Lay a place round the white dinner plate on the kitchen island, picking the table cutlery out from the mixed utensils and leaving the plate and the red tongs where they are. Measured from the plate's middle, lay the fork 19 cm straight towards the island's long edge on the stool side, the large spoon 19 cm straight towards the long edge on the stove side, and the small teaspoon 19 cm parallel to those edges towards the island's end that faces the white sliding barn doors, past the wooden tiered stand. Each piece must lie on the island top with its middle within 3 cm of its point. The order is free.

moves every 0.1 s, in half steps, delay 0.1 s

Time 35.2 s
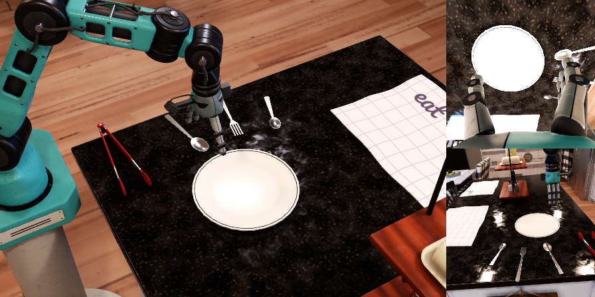C545 R493728490500600500452500588106t500436622i519562623m500562623r481562623

hold
Ri500502499r500502499
Ri500509496r500509496
Ri500512494r500512494
Ri500519488r500519488
Ri500515490r500515490
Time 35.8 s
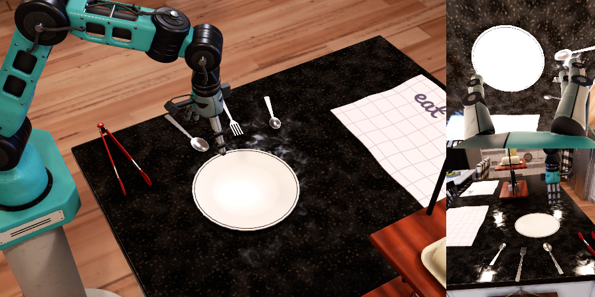C545 R493728490500600500452500588106t500436622i519574617m500562623r481574617

Ri500511492r500511492
Ri500506495r500506495
hold
hold
R496508513500512500500t500504500m500496500
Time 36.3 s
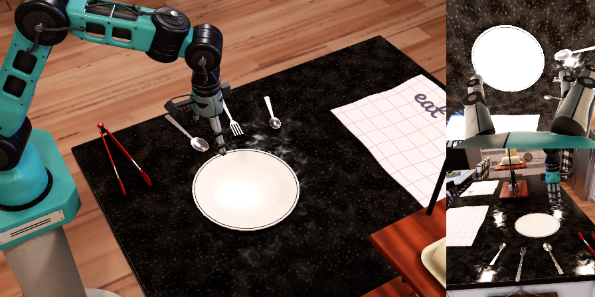C545 R493728490500600500452500588106t500436622i519585609m500562623r481585609

R491520530500532500500t500507500m500493500
R486528549502548498500t500510500m500491500
R482534562502558498500t500511499m500490499
R481536566502562498500t500509499m500490499
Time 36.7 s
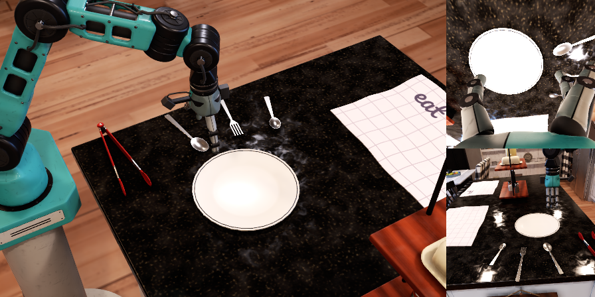C545 R492731495501600501471500596098t500443622i519585609m500555624r481585609

R481540566502564498500t500508499m500489498
R480540564504566497500t500506500m500489495
R480540562504564499500t500506499m500489491
R478540562504564499500t500506497m500490488
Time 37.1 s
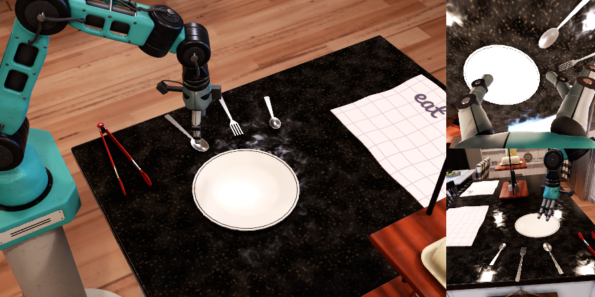C545 R487740511503600501523498597071t500453622i519585609m500539620r481585609

R478542564504564499500t500508494m500490491
R478546564504562499500t500509491m500490495
R479552566506556499500t500509489m500490498
R482554560504544499500t500510490m500494499
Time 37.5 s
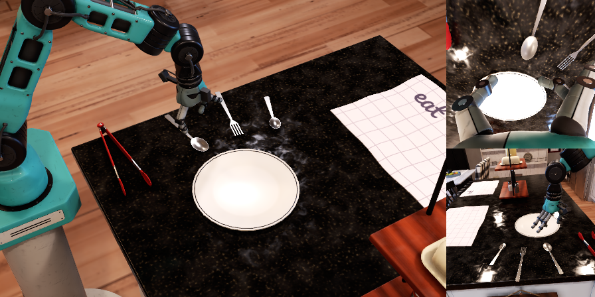C545 R482750524504600502563496577049t500463615i519585609m500526610r481585609

R486554547504530501500t500508494m500495500
R491550532502516502500t500507498m500496500
R493546521t500506500
R496532513t500507501
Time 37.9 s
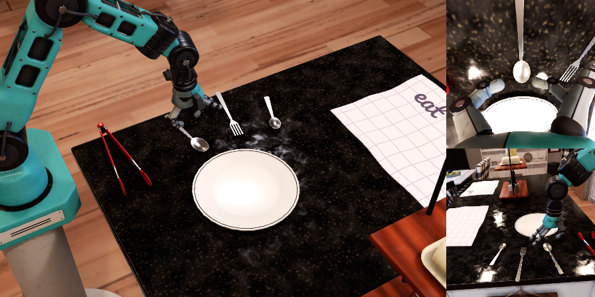C545 R479761534504600503577495564033t500473607i519585609m500520609r481585609

R499514504t500503500i500501499m500499499r500501499
Rt500507498i500499500m500491496r500499500
Rt500501500i500501499m500499500r500501499
Rt500503500m500501501
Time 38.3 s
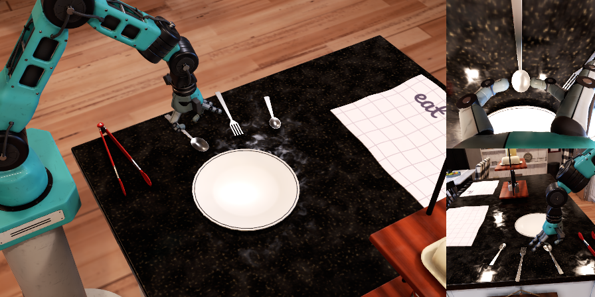C545 R479764535504600503577495564022t500478607i519584611m500515607r481584611

R502516500500502500500m500504502
R502540498i500503497r500503497
R502554498500504500500t500501500
R500552498
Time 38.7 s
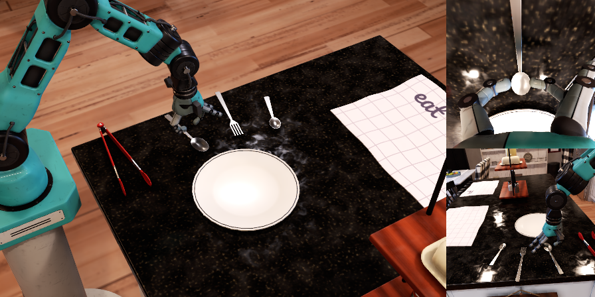C545 R479768535504600503577495563024t500480608i519584610m500518609r481584610

R500540500i500503497r500503497
R500528500
R500518502
hold
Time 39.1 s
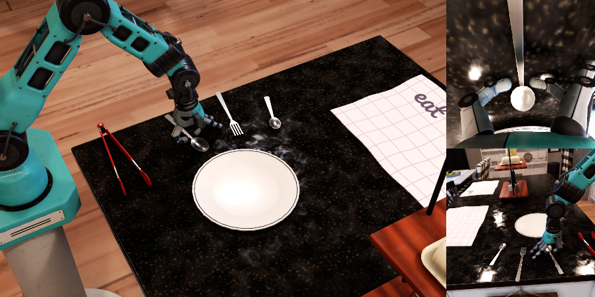C545 R479777534504600503578495562023t500480608i519584611m500518609r481584611

R500506502
Rt500500502
Rt500499502i500503498r500503498
Rt500503501m500496500
Rt500504501m500495500
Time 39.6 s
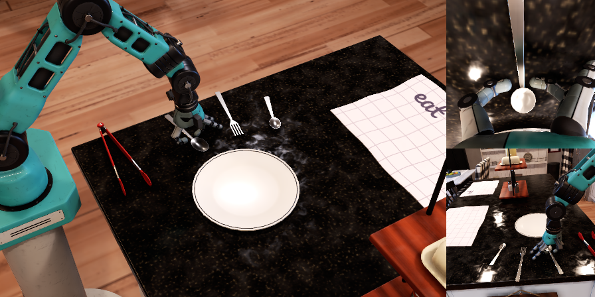C545 R479777534504600503578495562023t500480606i519585610m500518609r481585610

hold
Rm500495500
R502500500m500495500
R502492500t500502501
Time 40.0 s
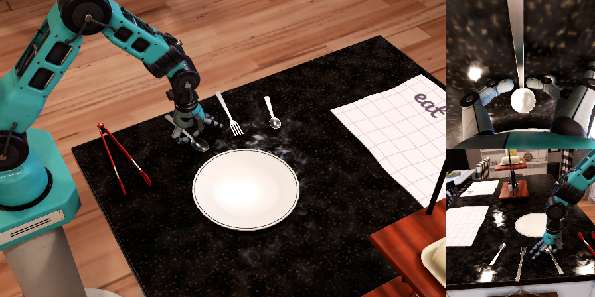C545 R479777534504600503578495562015t500483606i519586608m500513609r481586608

R500484500t500503501m500495500
R498480502t500504500m500495500
R500476502t500504500m500495500
R502472502t500504500m500495500
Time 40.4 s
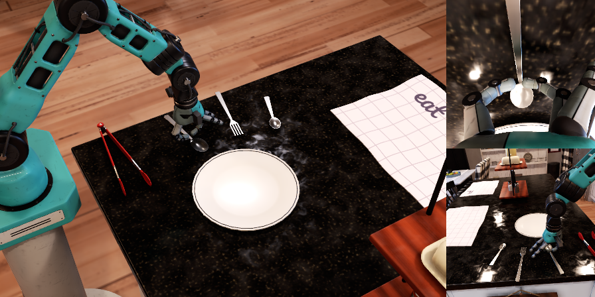C545 R479774535504600503578495562006t500486608i519586608m500507609r481586608

R500466502t500504500
R500464502t500504500
R498472500t500505500
R500488500t500505500m500499500
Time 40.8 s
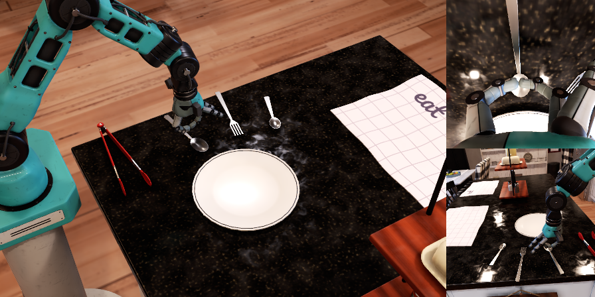C545 R479766535504600503578495562000t500491608i519586608m500504609r481586608

Rt500505500
Rt500501499m500497499
Rt500503497i500496503m500493496r500496503
R500496500t500501498i500497503m500496497r500497503
R500490498t500495499i500499501m500504499r500499501
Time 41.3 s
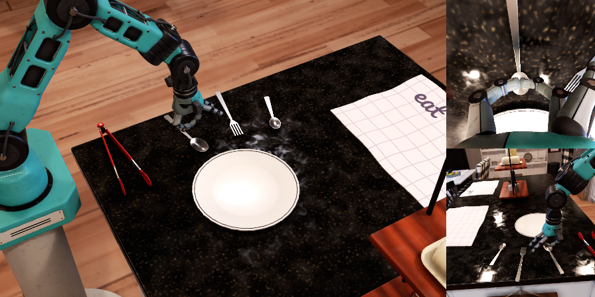C545 R479766535504600503578495562000t500492608i519584610m500503609r481584610

R502488498t500489501i500502498m500513500r500502498
Rt500489500m500514500
R500498500i500503497r500503497
Ri500503497m500506500r500503497
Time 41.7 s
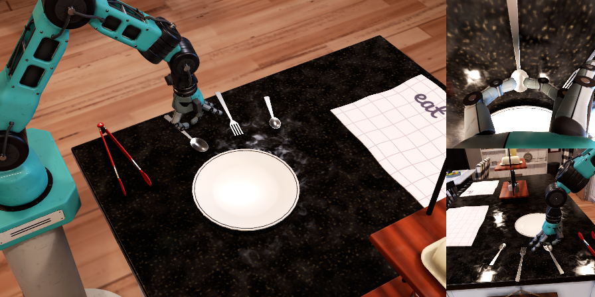C545 R479764535504600503578495562013t500485608i519583611m500513609r481583611

hold
hold
R500514500
R500536500
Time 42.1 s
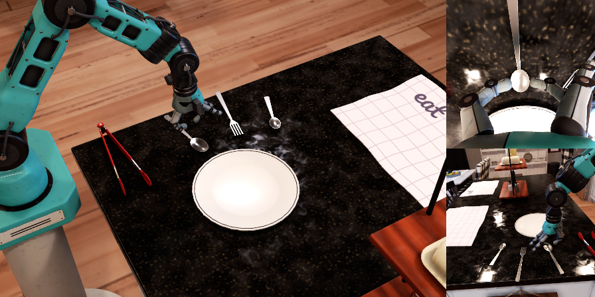C545 R479764535504600503578495562023t500481608i519583612m500518609r481583612

R500550498
R500550498
R500542500
R502532500
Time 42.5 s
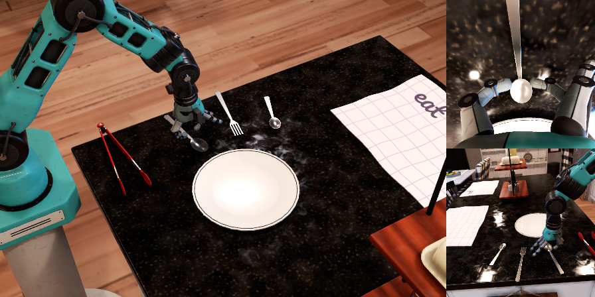C545 R479773534504600503578495562023t500481608i519583612m500518609r481583612

R502518500
hold
Rt500499501
Rt500499502
hold
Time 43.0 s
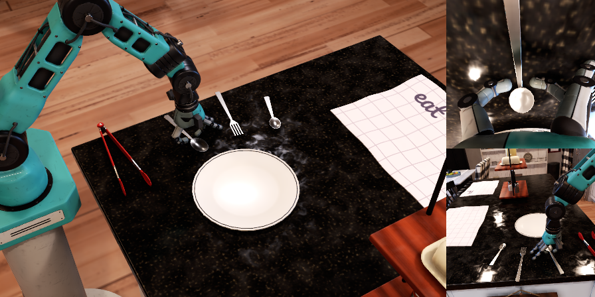C545 R479777534504600503578495562023t500481606i519583612m500518609r481583612

R498500502
R497492507
Rt500499502
R499502504
R498510500t500500499
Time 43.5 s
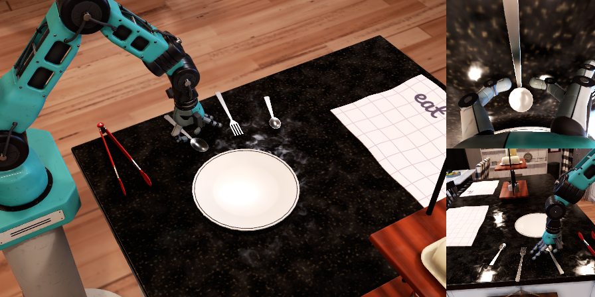C545 R479776535504600503578495562024t500480608i519583612m500518609r481583612

R498508500t500500499
hold
Rt500500501
Rt500500502
hold
Rt500499502
Rt500503501m500496500
Rt500504501m500495500
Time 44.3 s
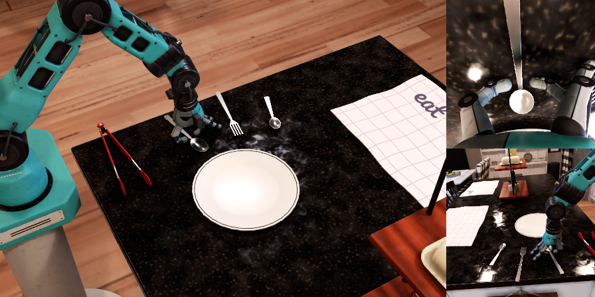C545 R479777535504600503578495562023t500480607i519583612m500518609r481583612

hold
Rt500503501m500495500
Rt500503501m500495500
Rm500495500
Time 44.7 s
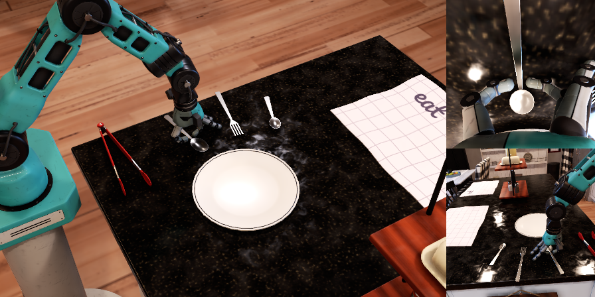C545 R479777535504600503578495562014t500484607i519583612m500513609r481583612

Rt500503501m500495500
Rt500503501m500495500
Rt500499501m500499500
Rt500501499i500502498m500496497r500502498
R500500500t500502499i500499501m500495497r500499501
R500492500t500503499i500497502m500494497r500497502
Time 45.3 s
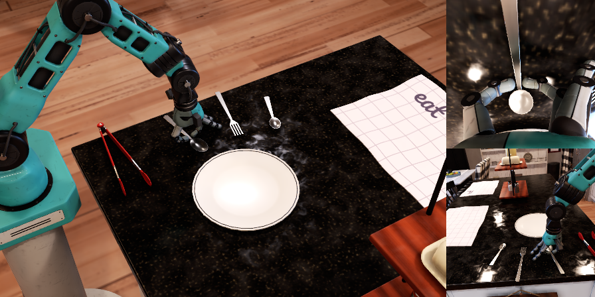C545 R479777535504600503578495562009t500485607i519582612m500508609r481582612

R500484500i500497502m500495498r500497502
R500480500t500504499i500497502r500497502
R500476500i500495504m500495498r500495504
R500472502
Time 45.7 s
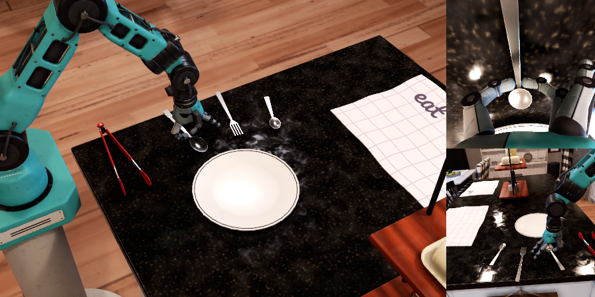C545 R479774535504600503578495562008t500485607i519578615m500508609r481578615

R500468502
R500466502t500504498i500501500m500494497r500501500
R500472500
hold
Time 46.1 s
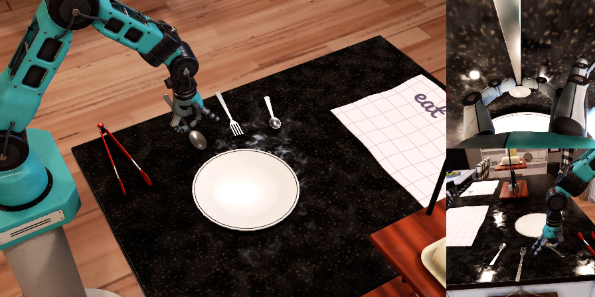C545 R479767536504600503578495562008t500486608i519575617m500508610r481575617

hold
R500496498
R499478494
R498458486
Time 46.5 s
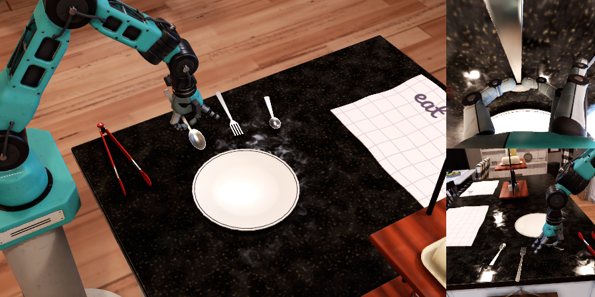C545 R479765535504600503578495562007t500486608i519575617m500508610r481575617

R498444464502500498500
R498442440504502497500
R496462416504506497500
R495486399506508497500
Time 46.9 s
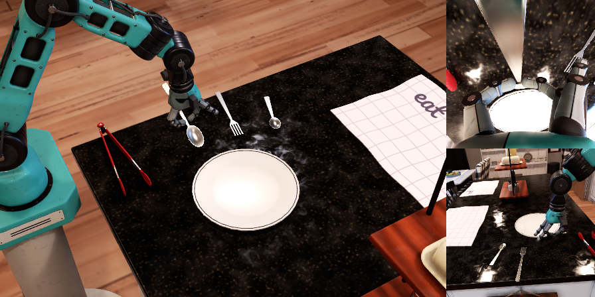C545 R478754523506600505579492560007t500486608i519575617m500508610r481575617

R496498391508508497500
R496502389505508495500
R491500388503506493500
R489496384505508493500
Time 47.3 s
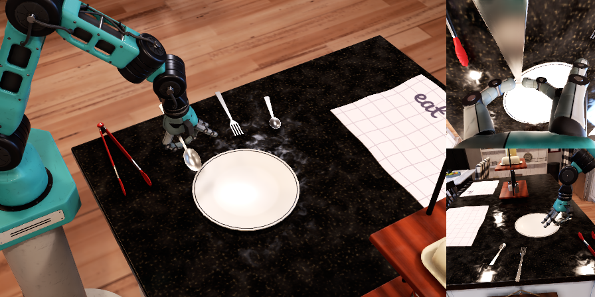C545 R477754500510599509582487556007t500486608i519575617m500508610r481575617

R489498386505508493500
R491502386503508491500
R493502386503508491500
R495506387503508491500
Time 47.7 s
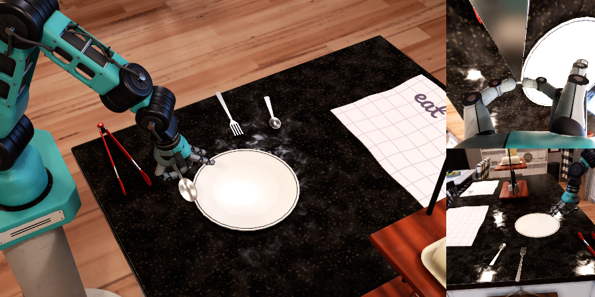C545 R476754479516598511584481551007t500486608i519575617m500508610r481575617

R496530401501508492500
R495556424499506494500
R497572458
R499576484
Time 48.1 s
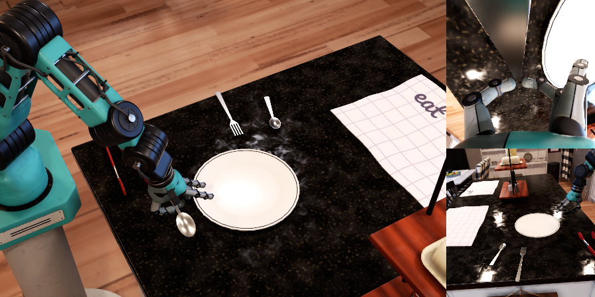C545 R475764459521597512585476546008t500486608i519575617m500508610r481575617

R500566498500500498500
R500552500
R500536500
R500522500
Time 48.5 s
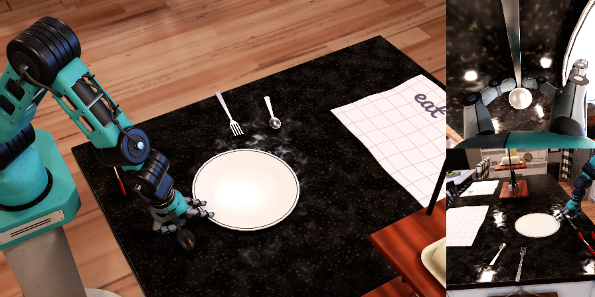C545 R475775459522597512585476546007t500486608i519575617m500508610r481575617

R500510500t500503499i500501499m500496498r500501499
Rt500503500m500497499
hold
hold
